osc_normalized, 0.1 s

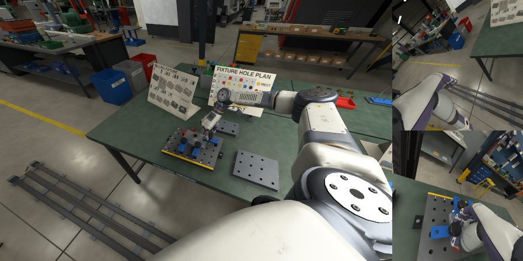R 504 -323 952, -1 -1 -100, -18 98 -1, 26, tips 13 26 124, 24 68 126, 6 65 124, -10 40 63, -21 39 57. L 413 464 1216, 0 0 -100, -100 0 0, 96, tips 15 12 123, 21 -106 124, 4 -106 125, -13 -107 122, -28 -104 102. Base. Head -28 47. Camera 122 -38 1491, 61 -32 -73, -47 -88 0

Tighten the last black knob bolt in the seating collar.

[0.000, -0.002, 0.003, -0.002, -0.005, -0.305, 0.76, 0.000, 0.000, 0.000, 0.000, 0.000, 0.000, 0.000, 0.000, 0.000, 0.000, 0.000, 0.000, -0.001, 0.001, -0.007, 0.000, 0.000, 0.000, 0.000, 0.000, 0.000, -1.00, 0.000, 0.000, 0.000, 0.000, 0.000, 0.000, 0.000, 0.000, 0.000, 0.000, 0.000, 0.000, 0.000, 0.000, 0.000, 0.000, 0.000, 0.000, 0.000, 0.000]
